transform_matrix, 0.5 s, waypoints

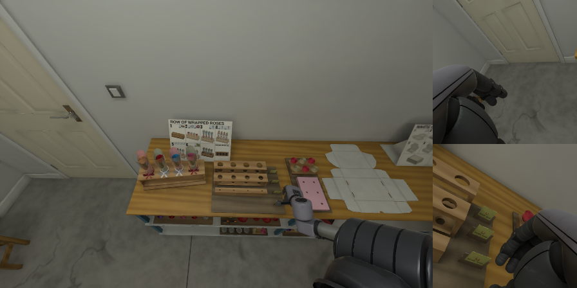R 151 -540 148, 2 -5 -100, 42 -91 6, 23, tips 15 28 124, 22 66 125, 5 66 125, -11 40 66, -27 38 60. L 475 359 333, 0 0 -100, -100 0 0, 96, tips 15 12 123, 26 -105 124, 5 -106 125, -16 -106 122, -40 -102 103. Base. Head -48 52. Camera 210 -56 1024, 41 -46 -79, -74 -67 0
right matrix: 0.909 0.417 0.020 0.151 0.417 -0.907 -0.055 -0.540 -0.004 0.058 -0.998 0.148; gripper: 0.023; thumb: 0.015 0.028 0.124; index: 0.022 0.066 0.125; middle: 0.005 0.066 0.125; ring: -0.011 0.040 0.066; little: -0.027 0.038 0.060
left matrix: 0.000 -1.000 0.001 0.475 -1.000 0.000 -0.003 0.359 0.003 -0.001 -1.000 0.333; gripper: 0.096; thumb: 0.015 0.012 0.123; index: 0.026 -0.105 0.124; middle: 0.005 -0.106 0.125; ring: -0.016 -0.106 0.122; little: -0.040 -0.102 0.103
base: 0.000 0.000 0.000
head: -0.839 0.908

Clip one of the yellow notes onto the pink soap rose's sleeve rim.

right matrix: 0.909 0.417 0.022 0.152 0.418 -0.907 -0.052 -0.540 -0.002 0.057 -0.998 0.148; index: 0.022 0.065 0.125; middle: 0.005 0.065 0.125
left matrix: 0.001 -1.000 0.000 0.476 -1.000 -0.001 0.000 0.359 0.000 0.000 -1.000 0.333
base: -0.049 -0.116 0.197
